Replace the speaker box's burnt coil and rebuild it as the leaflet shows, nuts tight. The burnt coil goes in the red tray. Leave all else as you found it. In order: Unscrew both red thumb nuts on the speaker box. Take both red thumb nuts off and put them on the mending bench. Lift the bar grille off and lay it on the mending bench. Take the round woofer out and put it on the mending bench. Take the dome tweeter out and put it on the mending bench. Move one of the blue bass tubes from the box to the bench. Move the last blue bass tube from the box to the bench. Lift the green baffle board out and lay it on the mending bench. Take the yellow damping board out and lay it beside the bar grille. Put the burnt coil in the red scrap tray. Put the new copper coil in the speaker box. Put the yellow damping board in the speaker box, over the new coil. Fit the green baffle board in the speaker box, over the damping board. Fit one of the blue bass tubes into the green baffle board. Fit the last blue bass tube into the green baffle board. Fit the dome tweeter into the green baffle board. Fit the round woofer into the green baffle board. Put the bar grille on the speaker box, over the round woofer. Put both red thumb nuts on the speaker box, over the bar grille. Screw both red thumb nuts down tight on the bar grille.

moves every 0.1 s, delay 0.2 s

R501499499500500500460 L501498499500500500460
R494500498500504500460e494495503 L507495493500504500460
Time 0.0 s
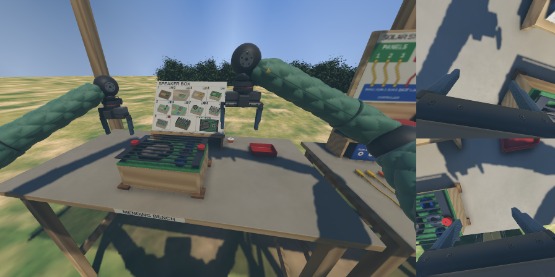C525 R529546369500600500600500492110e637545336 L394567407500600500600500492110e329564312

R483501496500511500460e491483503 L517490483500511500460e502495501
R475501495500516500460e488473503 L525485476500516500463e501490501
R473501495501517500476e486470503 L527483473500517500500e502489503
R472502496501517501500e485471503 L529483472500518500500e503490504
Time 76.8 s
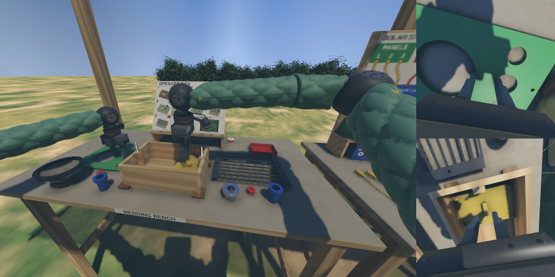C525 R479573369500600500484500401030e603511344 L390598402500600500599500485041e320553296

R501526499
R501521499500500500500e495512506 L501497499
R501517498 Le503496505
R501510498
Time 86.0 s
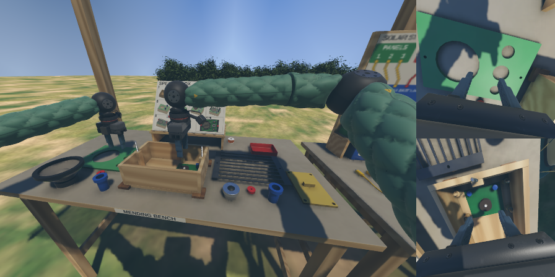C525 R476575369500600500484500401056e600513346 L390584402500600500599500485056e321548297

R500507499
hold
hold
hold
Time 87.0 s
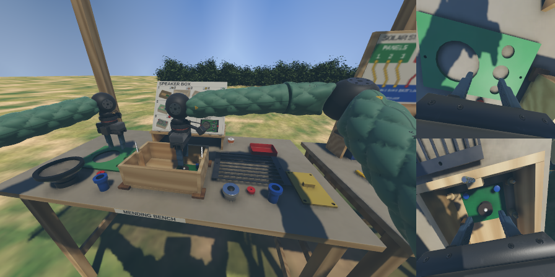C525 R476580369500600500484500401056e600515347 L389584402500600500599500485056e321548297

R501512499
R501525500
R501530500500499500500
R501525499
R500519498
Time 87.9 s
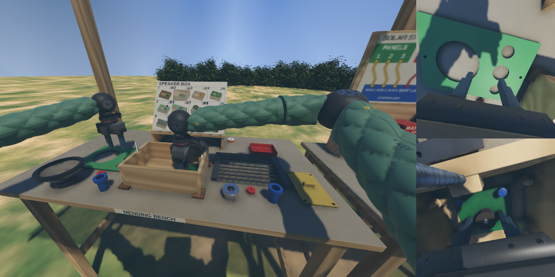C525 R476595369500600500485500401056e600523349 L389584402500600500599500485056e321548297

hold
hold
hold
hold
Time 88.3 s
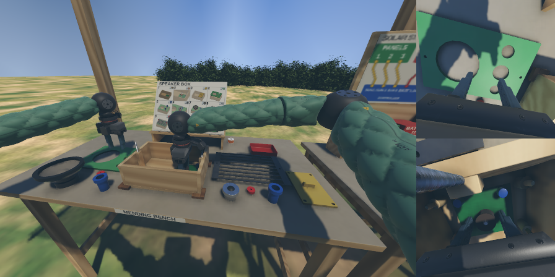C525 R476595369500600500485500401055e600524349 L389584402500600500599500485056e321548297

hold
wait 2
R500487499
R500474499e497488497
R501461499
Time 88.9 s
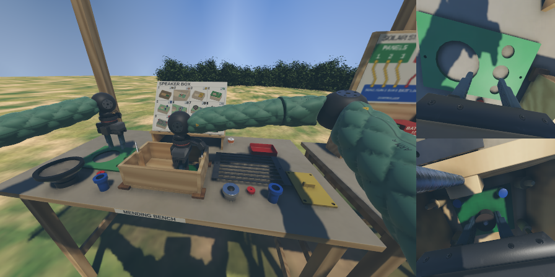C525 R476594369500600500485500401040e600523349 L389584402500600500599500485056e321548297

R501452499
R501447499
R503447499500501500500
R512451497500505500500
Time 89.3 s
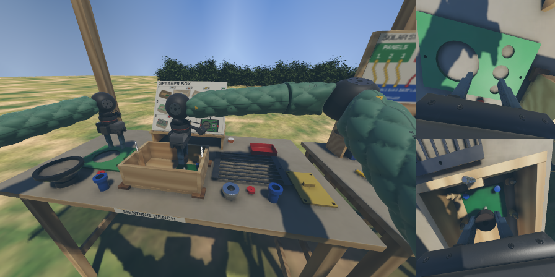C525 R476575369500600500485500401040e600513346 L389583402500600500599500485056e321548297

R523460496500510500500e516482487
R534473495500514500500e525487485
R539487495500517500500e530495486
R541498496500518500500e532501486
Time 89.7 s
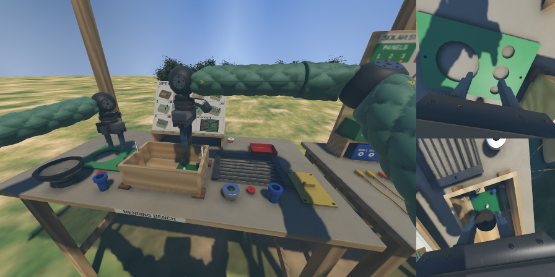C525 R485558368500600500472500404040e608504339 L390584402500600500599500485056e321548297

R540502498500518500500e531502486
R539505499500518500500
R538506501500518500500
R538507503500519500500
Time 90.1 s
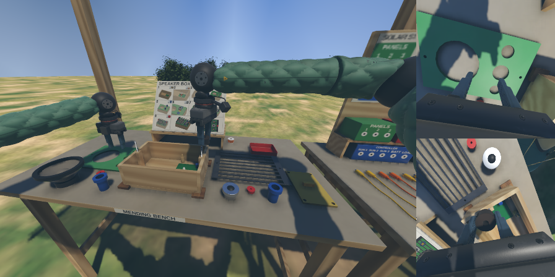C525 R499558367500600500450500413040e619504333 L389583402500600500599500485056e321548297

R537508504500518500500
R536508505500518500500e522506488
R535508507500518500500e521506488
R535507508500518499500e520506488
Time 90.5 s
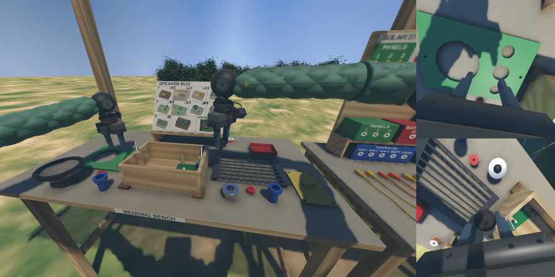C525 R517563369499600500426500433040e636506324 L389584402500600500599500485056e321548297

R534507510500518500500e518508489
R533507512500518500500e516508491
R533508514500519500500e515509492
R532508515500518500500e512508493
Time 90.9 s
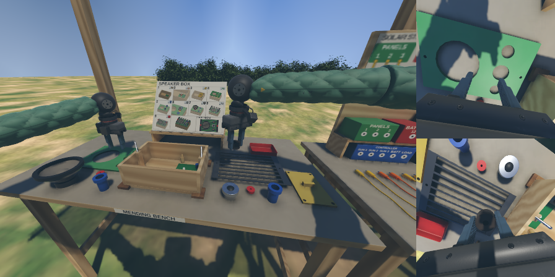C525 R531567374500600500411500455040e645509318 L389584402500600500599500485056e321548297

R531508516500518500500
R530507517501518499500
R529508519501518499500
R529508521500518500500
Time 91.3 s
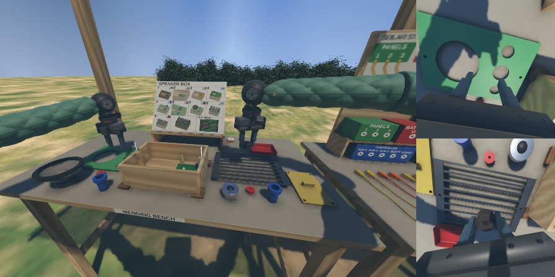C525 R544571381500600500402500481040e651511313 L389584402500600500599500485056e320548297

R528508523500518500500
R527507524500518500500
R526508525500518500500e499504503
R526508527501518500500
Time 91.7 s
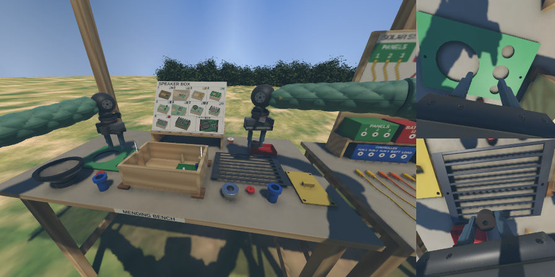C525 R556575392500600499400500509040e655515311 L389584402500600500599500485056e320548297

R525508528501518500500
R524509530501518500500
R523511531500518500500
R520511529500516500500
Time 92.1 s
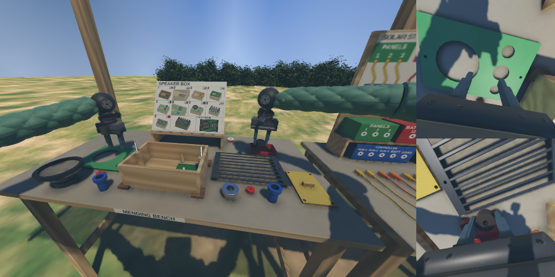C525 R567580404499600500406500535040e655516312 L389583402500600500599500485056e320548297

R516510525501513499500
R511510517501509499500
R507509511500506500500
R505504505
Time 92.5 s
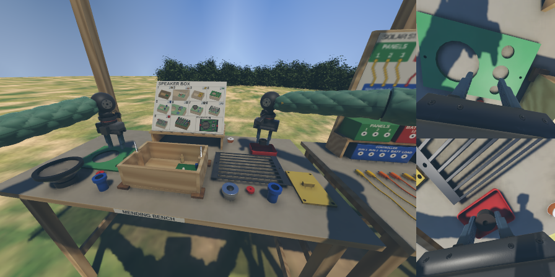C525 R574585415500600500415500553040e653519315 L389584402500600500599500485056e320548297

R502500500501501500500
hold
hold
hold
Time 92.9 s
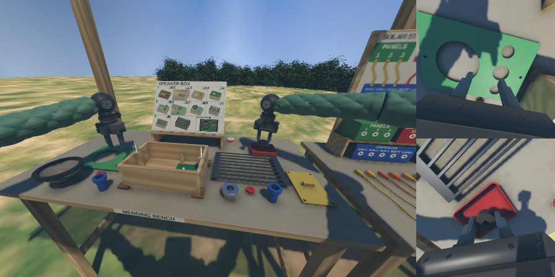C525 R575587417500600500417500556040e652520316 L389583402500600500599500485056e320548297

hold
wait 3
R502508500e495504507
R504517500e496509508
R503520500e496510508
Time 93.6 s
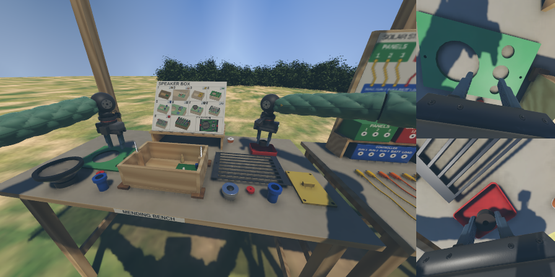C525 R575588417500600500417500556040e652520316 L389584402500600500599500485056e320548297

R502517500
R501512499
R501508498500500500514
R501503498500500500508
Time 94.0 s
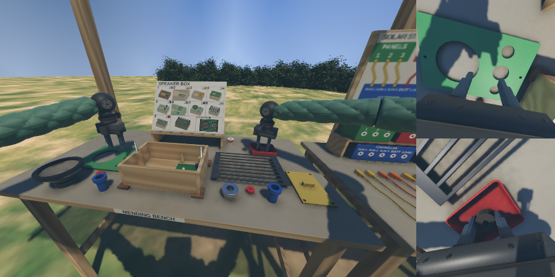C525 R576596417500600500417500556040e653523317 L389584402500600500599500485056e320548297

hold
hold
R501497499500501500500
R500484500499505501500
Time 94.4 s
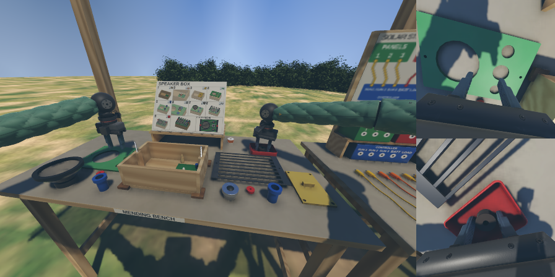C525 R576597417500600500417500556048e653524317 L389584402500600500599500485056e320548297

R498470501499510501500
R495467504498514502500
R492472507497517503500
R489482510497518503500
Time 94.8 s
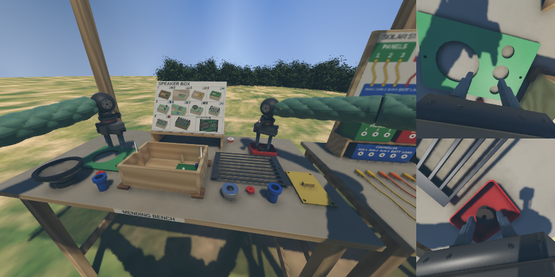C525 R575588418498600498425500567048e651520317 L389583402500600500599500485056e320548297

R487487512497519504508e480495516
R486490513497519504500e480498517
R484491515497518505500e480503518
R483494516498518505500
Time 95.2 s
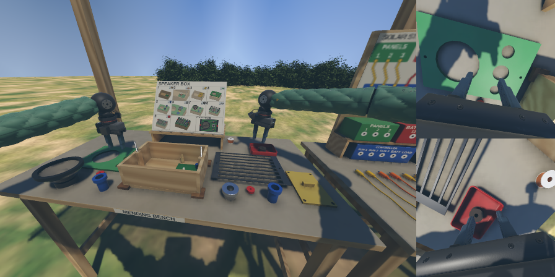C525 R569582424492600495447500585051e645517321 L389584402500600500599500485056e320548297

R482496517498518505500
R480497518498518506500
R479499519499518506500
R477500520499518505500
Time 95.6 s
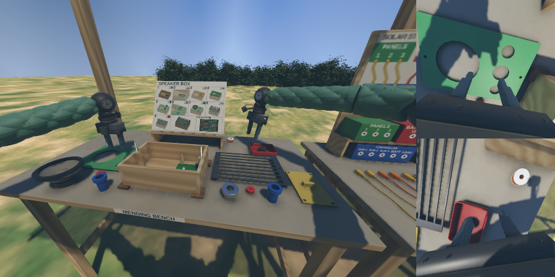C525 R561580431482598494472500596056e639518327 L389583402500600500599500485056e320548297

R475500521500518505500
R473503522500518506500
R472505522500518506500
R476506519501515505500
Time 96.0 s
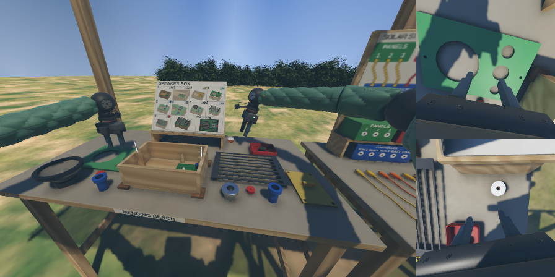C525 R550581441474597499499500600056e631520333 L389583402500600500599500485056e320548297

R481504515501511503500
R490502508
hold
hold
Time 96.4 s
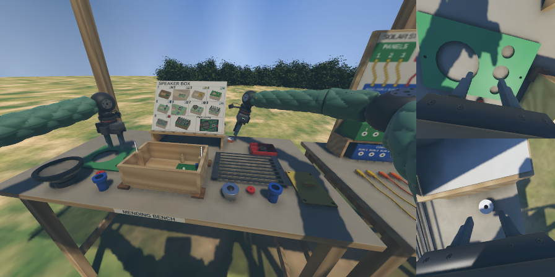C525 R541584448470595504515501599056e625521337 L389583402500600500599500485056e321548297

hold
hold
R500499499
R498505499
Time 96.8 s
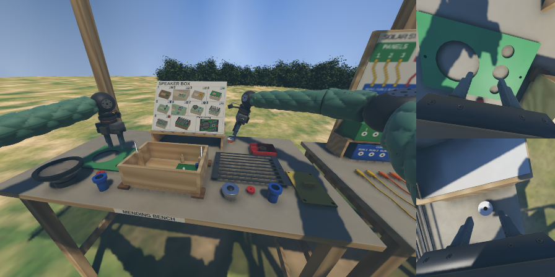C525 R542584448470595504515500599056e625521337 L389583402500600500599500485056e320548297

R493517500
R491525500501501500500e488514511
R491524500e488513511
R494519500e489513510
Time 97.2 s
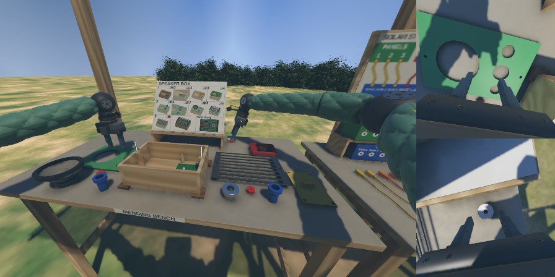C525 R539591449470595505516500599056e624524339 L389583402500600500599500485056e321548297

R497514499500500501500
R499508499
R500502499
hold
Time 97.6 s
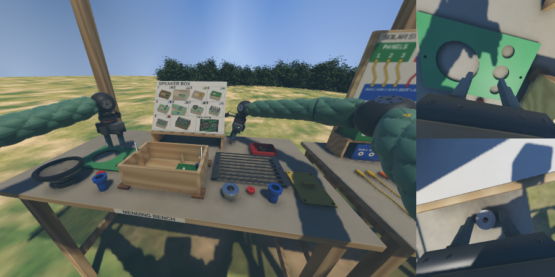C525 R537598449469595505516500599056e623527340 L389584402500600500599500485056e321548297

R501498499500500500463
hold
hold
hold
hold
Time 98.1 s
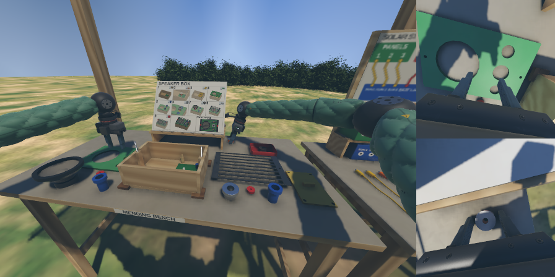C525 R537598449469595505516500599040e623527340 L389584402500600500599500485056e321548297

hold
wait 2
R505486494500497500500
R510474488500493500500
R513467476500489500500
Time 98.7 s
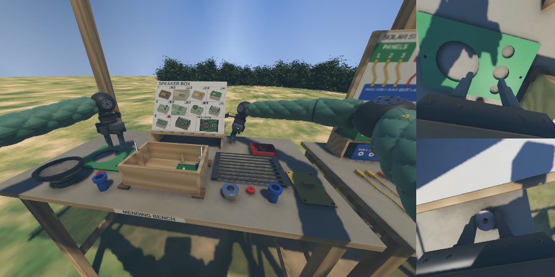C525 R537596448469595504514500599039e624526339 L389584402500600500599500485056e321548296

R514467464500485500500
R512470457500483500500
R508474452500482500500
R504479449499482500500
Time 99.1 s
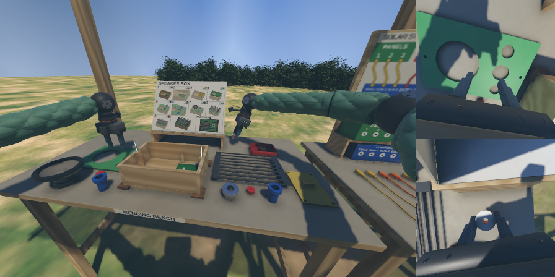C525 R542583435469595499494499600039e634521332 L389583402500600500599500485056e320548297

R501480446499481500500e517494485
R498482446499481500500
R495482447499481500500
R492483449499481500500
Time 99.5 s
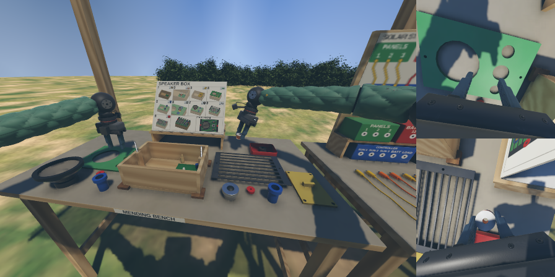C525 R542575413471595490467499594039e643517323 L389584402500600500599500485056e320548297

R490484452500481500500
R488485455500481500500
R487486459499481500500e497496501
R486486463499481500500e493496504
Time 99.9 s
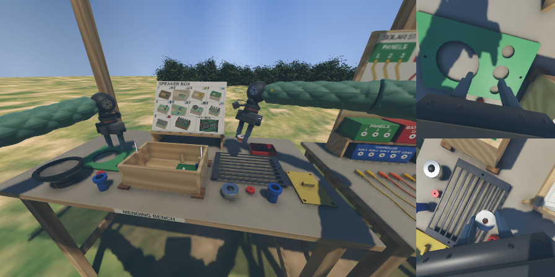C525 R538569392475595483442499582039e648515319 L389584402500600500599500485056e320548297

R484486467499481501500e491498507
R484487471499481500500e488498510
R484488475500482500500e486497511
R483488479500482500500
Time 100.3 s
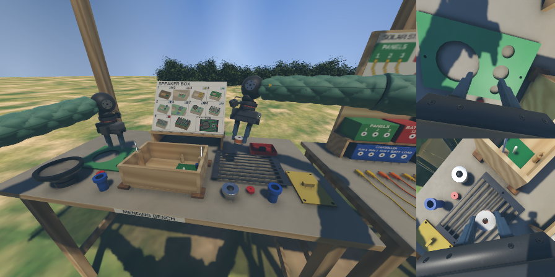C525 R531563378481595476422500562039e646513319 L389584402500600500599500485056e320548297

R482488481500481500500
R481489483500481500500
R482490485500481500500
R481490487499481501500
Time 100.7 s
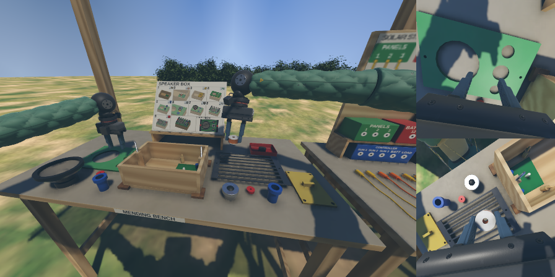C525 R524560371488595472409500541039e641511322 L389584402500600500599500485056e321548297

R481491490499482501500
R480492491500482500500
R479493492500481500500e472498517
R479493494500482500500
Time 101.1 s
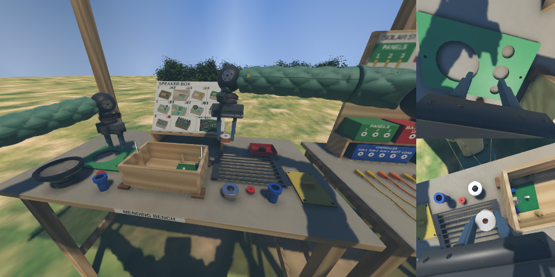C525 R514556366497595469401500511039e631510329 L389584402500600500599500485056e321548297

R479493495500482500500
R478495496500481500500
R478497497500482500500
R476497499501481501500
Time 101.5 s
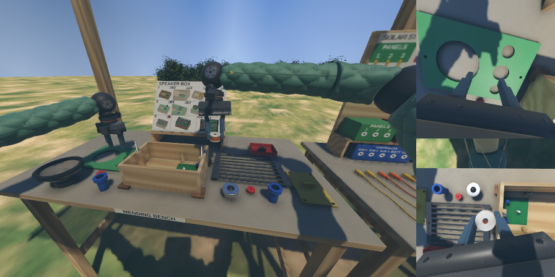C525 R505554365506595469401500483039e620508335 L389584402500600500599500485056e321548297

R476498499501481501500
R477501500500482500500e466498513
R477503501500482500500e464487508
R477504502500481500500e465490508
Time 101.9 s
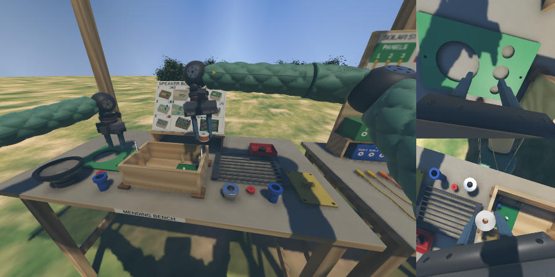C525 R494554365513595472410500456039e607508341 L389584402500600500599500485056e321548297

R478507502501481500500e466492507
R479512503501481500500e466492506
R481515503500482500500e469500508
R483521503500482501500
